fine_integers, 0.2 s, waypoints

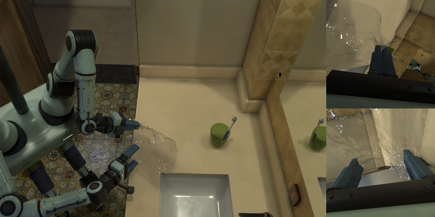R 350 228 842, -20 97 -16, 3 -16 -99, 93. L 278 302 915, 28 82 -50, -2 53 85, 3. Camera 918 -158 1961, -46 45 -77, 69 73 1
34994,22848,84221,-17296,-1755,1489,9259,27758,30209,91523,1752,25178,14069,261

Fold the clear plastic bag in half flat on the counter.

35026,22803,84131,-17376,-1750,1522,9358,27702,33000,91571,1053,26963,9673,502
